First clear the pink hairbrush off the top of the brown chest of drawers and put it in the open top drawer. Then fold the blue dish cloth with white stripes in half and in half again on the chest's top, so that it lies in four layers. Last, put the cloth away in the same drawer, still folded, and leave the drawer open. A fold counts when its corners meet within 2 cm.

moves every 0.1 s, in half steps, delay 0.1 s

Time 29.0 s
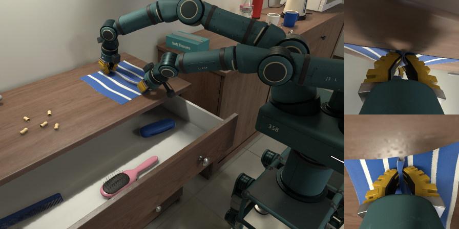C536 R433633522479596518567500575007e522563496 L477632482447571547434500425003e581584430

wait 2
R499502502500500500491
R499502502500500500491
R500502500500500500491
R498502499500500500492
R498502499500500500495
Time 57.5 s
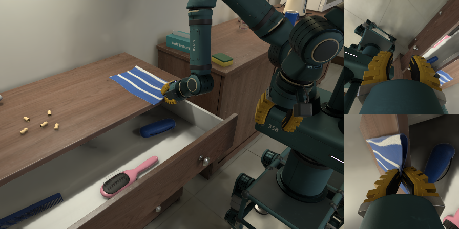C536 R500634470443559557542581458001e536526472 L564591372490599510405487527036e643502370

R489460513486500485500
R482460517486500485500 L498500499
R479462520484500484500
R477464526484500484500
R474466529484500484500
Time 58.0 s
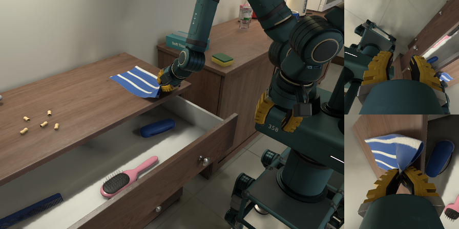C536 R497623474452573548552568448001e551513478 L564590372490599510405487527036e643502370

R469468532484500484500
R468472534483500486500
R465474537485500487500
R462478540486500485500
R459480541484500484500
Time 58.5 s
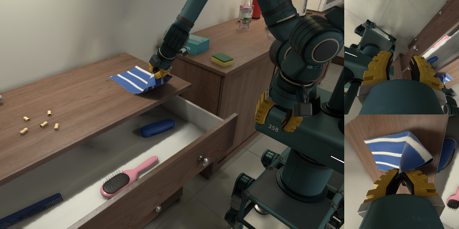C536 R489615482463585537560553440001e559509481 L564590372489599510405487527036e643502370

R457484543484500484500
R456488545484500484500
R456494545486498485500
R458498545486498485500
R458500545483500486500
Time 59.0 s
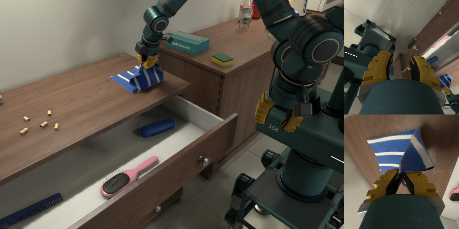C536 R477611494475594525566535434001e555513485 L564590372489599510405487527036e643502370

R459504543483500486500
R458508545484500484500
R459514541486500485500e459552535
R459516541486500485500
R462520540486500485500
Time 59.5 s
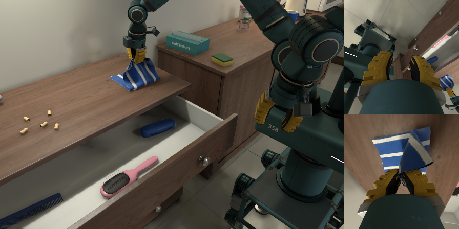C536 R467612505488599512570516430001e546523492 L564590372489599510405487527036e643502370

R465522537485500487500
R468528534485500487500
R471530531484500484500
R474532527484500484500
R478534522485500487500
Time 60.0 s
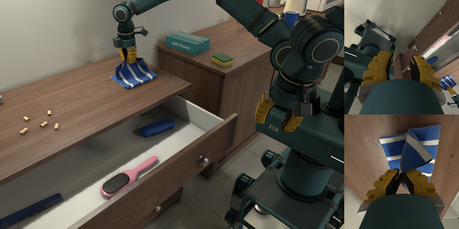C536 R458618514501600499571499429001e534541499 L564590372489599510405487527036e643502370

R481538519485500487500
R485538514486500485500
R488540511484500484500
R492538506485500487500
R499526504
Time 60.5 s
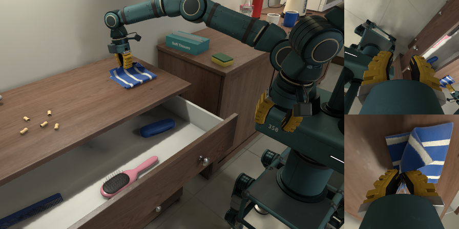C536 R453628519515598484569478431001e525564501 L564590372489599510405487527036e643502370

R499510502497500497500
hold
hold
hold
hold
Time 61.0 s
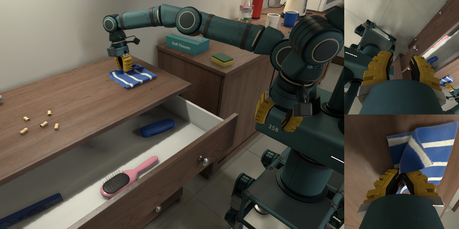C536 R453631520519596480568472432001e522574501 L564590372489599510405487527036e643502370

hold
hold
hold
hold
hold
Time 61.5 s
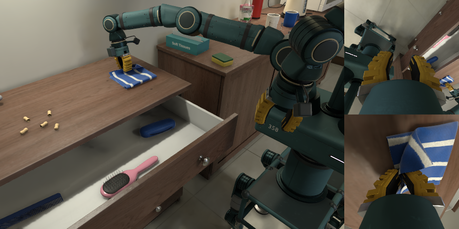C536 R453631520519596480568472432001e522574501 L564590372489599510405487527036e643502370

hold
hold
hold
hold
hold
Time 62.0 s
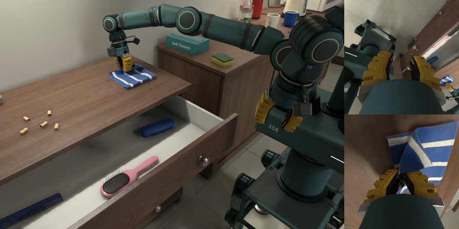C536 R453631520519596480568472432001e522574501 L564590372489599510405487527036e643502370

hold
hold
hold
hold
hold
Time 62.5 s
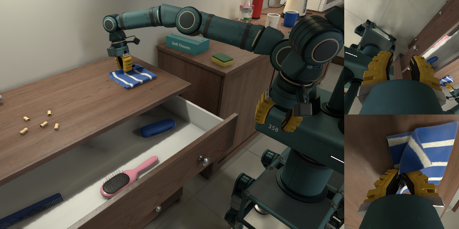C536 R453631520519596480568472432001e522574501 L564590372489599510405487527036e643502370

hold
hold
hold
hold
hold
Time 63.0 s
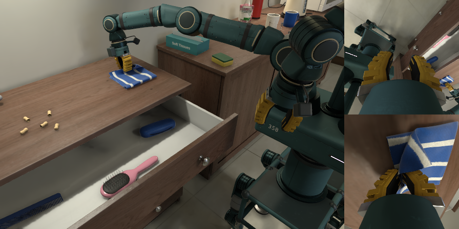C536 R453631520519596480568472432001e522574501 L564590372489599510405487527036e643502370

hold
hold
hold
hold
hold
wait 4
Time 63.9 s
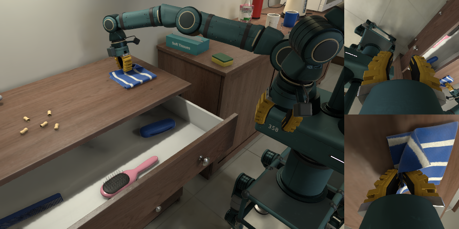C536 R453631520519596480568472432001e522574501 L564590372489599510405487527036e643502370

hold
hold
hold
hold
hold
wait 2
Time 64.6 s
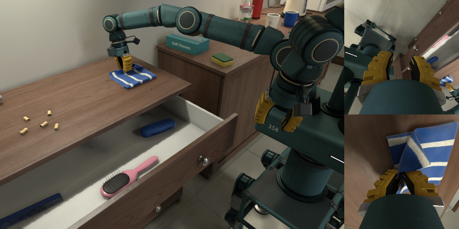C536 R453631520519596480568472432001e522574501 L564590372489599510405487527036e643502370

hold
hold
hold
hold
hold
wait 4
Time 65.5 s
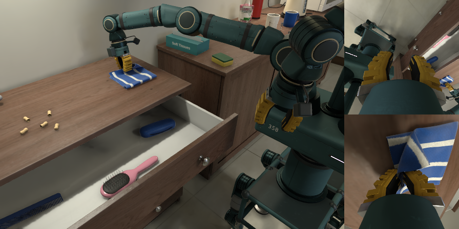C536 R453631520519596480568472432001e522574501 L564590372489599510405487527036e643502370

hold
hold
hold
hold
hold
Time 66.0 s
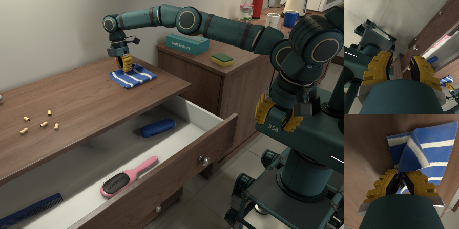C536 R453631520519596480568472432001e522574501 L564590372489599510405487527036e643502370

hold
hold
hold
hold
hold
